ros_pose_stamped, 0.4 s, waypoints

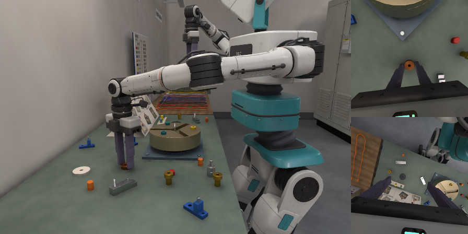R 253 -360 1144, 0 0 -100, 0 100 0, 128. L 578 102 841, 0 0 -100, -67 74 0, 40. Base. Camera 509 881 1192, -13 -96 -24, -99 14 -1
right_pose: {position: {x: 0.2528, y: -0.3605, z: 1.1437}, orientation: {x: -0.001, y: 1.000, z: 0.000, w: 0.000}}
right_gripper: {position: 0.1280}
left_pose: {position: {x: 0.5784, y: 0.1023, z: 0.8406}, orientation: {x: 0.357, y: -0.934, z: -0.001, w: 0.000}}
left_gripper: {position: 0.0395}
base: {forward: 0.0000, left: 0.0000, turn_left: 0.000}

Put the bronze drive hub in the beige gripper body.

left_pose: {position: {x: 0.5780, y: 0.1020, z: 0.8472}, orientation: {x: 0.355, y: -0.935, z: -0.002, w: 0.000}}
left_gripper: {position: 0.0000}
